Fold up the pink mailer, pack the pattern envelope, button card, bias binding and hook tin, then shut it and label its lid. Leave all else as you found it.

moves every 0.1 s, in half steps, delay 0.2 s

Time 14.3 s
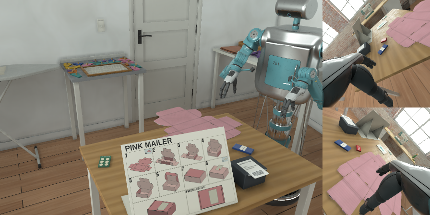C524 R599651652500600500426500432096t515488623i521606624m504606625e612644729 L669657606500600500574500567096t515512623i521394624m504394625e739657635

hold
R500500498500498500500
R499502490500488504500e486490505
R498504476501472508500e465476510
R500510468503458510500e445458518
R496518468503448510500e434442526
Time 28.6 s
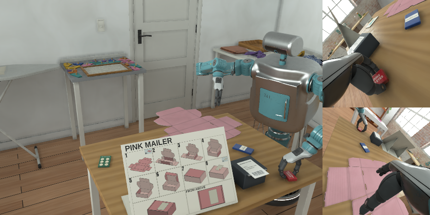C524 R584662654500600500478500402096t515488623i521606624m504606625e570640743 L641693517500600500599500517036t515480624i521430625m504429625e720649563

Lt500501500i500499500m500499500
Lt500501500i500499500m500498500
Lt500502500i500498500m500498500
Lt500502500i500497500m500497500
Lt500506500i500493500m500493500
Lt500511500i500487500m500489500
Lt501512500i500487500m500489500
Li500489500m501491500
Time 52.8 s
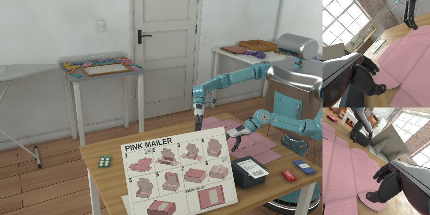C524 R550683603495597476481475405044t515516625i521578626m504572624e596646696 L580683551477597494593524526041t515481624i521425625m504425626e686655555

Rt500485497i498511498m501493473
Ri499505498
Rm500500495
Rt500499500
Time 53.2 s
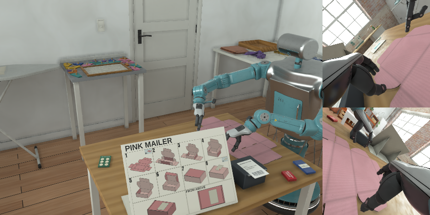C524 R551683603495597476481475405067t515491624i516603625m506543579e596646696 L580683551477597494593524526041t515481624i521425625m504425626e686655555

hold
Rt500503501i499499501 Lm500501499
R504478502500502500500t500512502i499487502 L502480504500504500500t500495500i500506500m500507499
R512444505500504500500i499482497 L505448510500508498500t500489501i500511500m500512500
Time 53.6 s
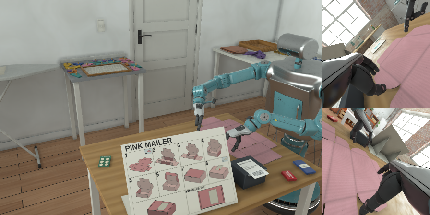C524 R551683603495597476481475405072t515487623i516605623m506543574e596646696 L580683551477597494593524526041t515481624i521425625m504425626e686655554

R533434514502514498500t500512500i500485496 L511436521498516496500i500512500m500512500
R562450524504526498500t500509496i500490489 L518454535498526494500t500490500i500512500m500510500
R582472531504534498500t500510491i501490486 L521474543497534492500t500495500i500505500
R590488534502536496500t500512484i501491488 L523484547499536492500t500496500i500504500
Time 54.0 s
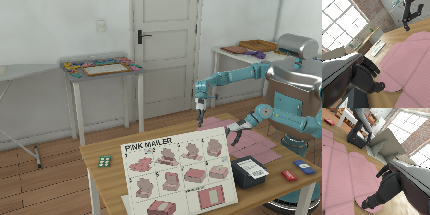C524 R554674605494597477476476406051t515500625i515588622m506543574e595642701 L582675554477597494595523520023t516473625i521434625m504436625e686651553

R592496534502536494500t501510485i501497493 L523492547499536492500t499496500
R592500534504538494500t500504492i500499498 L523496547497536490500t500496499i500504499m500502500
R590500532504538496500t500501497i500499499e500496504 L523498547497538490500t500498500i500501500m500501500
R590500532504538496500t500503500i501496499m500500498e499494490 L523500547499538492500t500499500
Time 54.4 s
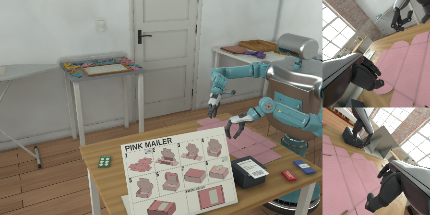C524 R572671612490598481453478415031t516514611i516577608m506543574e593640714 L587671563482598498598518495011t515467625i521441626m504441625e687649551

R592500534506538494500t500501500i500499500m500501500e500496474 L523500547499536492500
R592502534506538494500t500503499i500497500m500500499e501498460 L523502547497536490500
R592500534506538496500t500500499i499502501m500500501e502498446 L523500547497536490500
R590502532506538496500e506496433 L523502547499536492500
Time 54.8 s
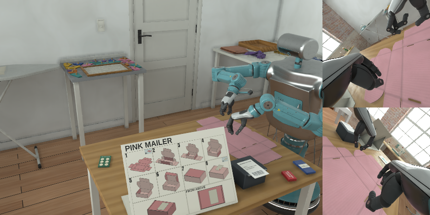C524 R591671619488598486430482431027t516517608i516575607m506543573e593640713 L592671573488599500594512468008t515465625i521442625m504442625e687648552

R592510532506538496500i500502500e509480423 L521504547499538492500
R592522532508538495500e515466417 L521510549497538492500
R578546529508532495500e517472425 L523522547497536492500
R555574520506522498500e516484443 L521542545497534492500
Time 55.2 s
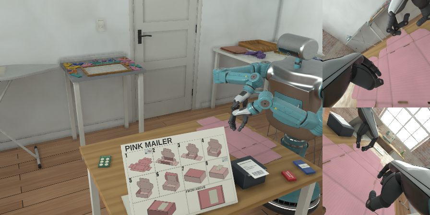C524 R610671626488599491413485453028t516517607i516576608m506543574e594638701 L597671583494600501582506444008t515465625i521442626m504442625e684648553

R531586512504514498500e512492461 L514556533499524492500
R512574505e507494478 L507558516500512496500
R504550502e503496490 L504544504
L502522500
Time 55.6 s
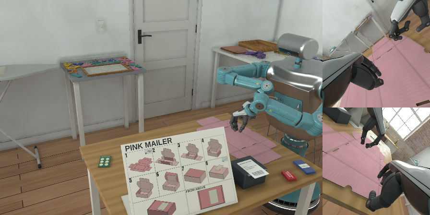C524 R622685631488599495406487468028t516517607i516576607m506543574e597634689 L602679592499600500567500426008t515465625i521442626m504442625e682651556

R500504500
hold
hold
L500526500
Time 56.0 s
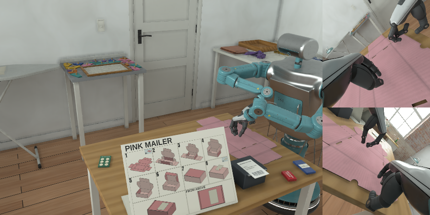C524 R623691631488599496406487469028t516517607i516576607m506543574e598633687 L602685593500600500566500425008t515465625i521442626m504442625e683654557

R500502498 L500548500
R496516496e502494496 L500546500
R494530494e503488492 L500528500
R492528495e502494494 L500518500
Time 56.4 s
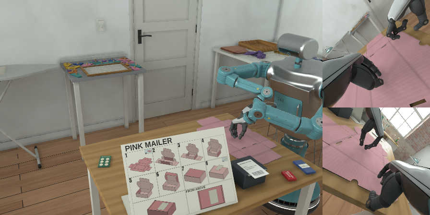C524 R623692631488599496406488469028t516517607i516576607m506543574e598634687 L602690593500600500566500425008t515465625i521442626m504442625e684656557

R490518495 L500522500
R490508495
R490504495 Lt500499500i501500500
R490504495
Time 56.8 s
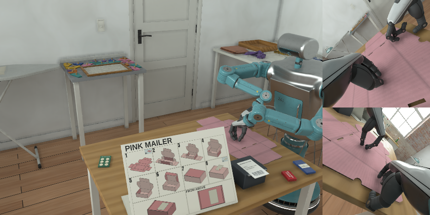C524 R621696630488599496406488469028t516517607i516576607m506543574e598633686 L602692593499600500566501425008t515465624i521442625m504442625e684657557

R490504495
hold
Rt500501499
hold
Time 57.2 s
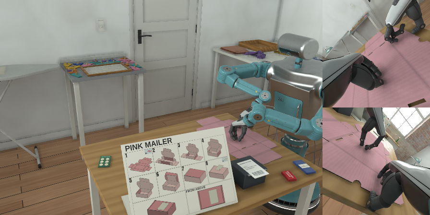C524 R620696629489599496406488469028t515517607i516576607m506543574e598632687 L602692593499600500566500425008t515465624i521442625m504442625e684657558

Rt501502499 Lt499499500
R494504498498500500500
R492500499486500499500t502502499 Lt499498500
R490498501472498496500 Li499499500
R492496501465496492500 Lt500499500
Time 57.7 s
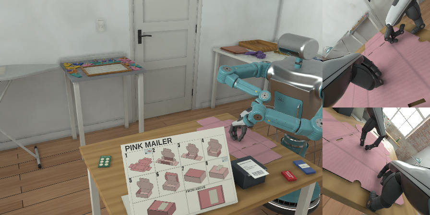C524 R620696629489599495406488468028t515517607i516576607m506543574e597632687 L602692593499600500566500425007t515465624i522442625m504442625e684657558

R494496500465496490500t502501499e486510557 L500522498
R494496498467492488500 Lt501501500
R494498498469486488500
R496498496482478493500
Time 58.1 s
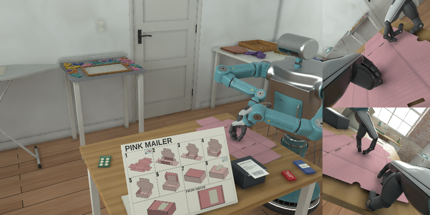C524 R620696629495596471406486468027t516518606i516576607m506543574e595635697 L602692593499600500566500425006t514463624i521442625m504442625e684657558

R497498492492468497500e495484548 Lt502502501
R499498490498462500500 Li501498501
R499498490500462500500
R499498490500462500500
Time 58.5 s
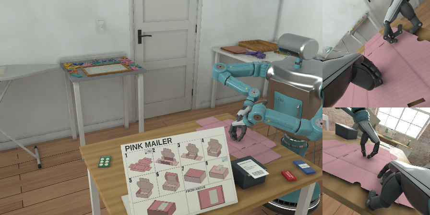C524 R620695628506592461413486453027t517518606i516576607m506543574e593635710 L602692593499600500566501425006t514463624i521442625m504442625e684657558

R499498490500464500500t499500500
R499498492504468504500e501470512 L502522500t502503501
R499496492509474509500
R498492494515492515500
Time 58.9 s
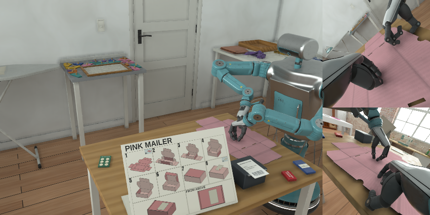C524 R621695626516592465429486431027t517517606i516576607m506543574e593631717 L602692593499600500566501425006t515463624i521442625m504442625e684657557

R496486496517510519500t499500499
R494482496518520523500t498501499 Lt502503501
R494480496518522523500t499500500 Lt502504501
R490476495518522523500e517462427 Lt502504502i499497501
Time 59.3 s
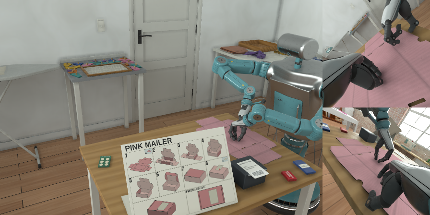C524 R621693626506597475432486428027t516518606i516576607m506543574e593624711 L602692593499600500566501425006t515464624i521443625m504442625e684657558

R488472493518520523500e520458433
R485468491509512519500e515468459
R481468487499504514500e507480488 Lt502505501
R475472486493500509500e502486506
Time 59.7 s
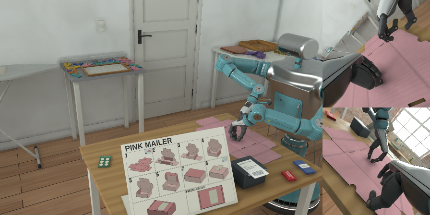C524 R618688625487598488424482437027t516518606i516576607m506543574e596617697 L602692593499600500566501425006t515463625i521442626m504442625e684657558

R471474482492500507500e501482512 Li501498500
R467478480e503484510 Lt502505501
R465484478e501490510
R462496476506500494500
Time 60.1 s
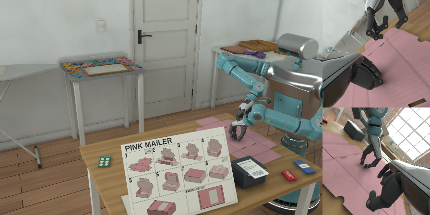C524 R613681622480597484425474439027t516518606i516576607m506543574e597613696 L602692593499600500566501425007t515464624i521442625m504442625e684657558

R462504474511500487500
R460512475509500489500
R460518475 Lt502505502
R462524476 Li500499501
